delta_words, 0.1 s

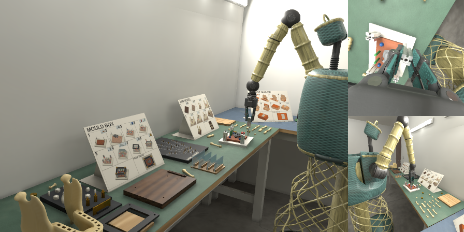R 552 468 2058, 1 100 0, 90 0 -44, 23. Base. Camera 1487, 1 22 97, 100 -4 0

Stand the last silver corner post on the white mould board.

R left 1 down 2 away 1 close 23 B500500500
